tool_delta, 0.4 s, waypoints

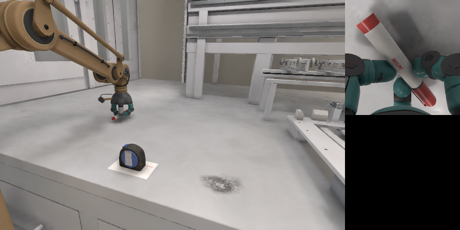R -249 285 840, 0 100 0, -17 0 99, 19, tips 0 -19 108, 20 12 110, -15 9 108. Camera 307, 1 32 95, 100 -3 0

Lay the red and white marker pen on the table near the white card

R501500484500500500485t500503498i491495494m504498496
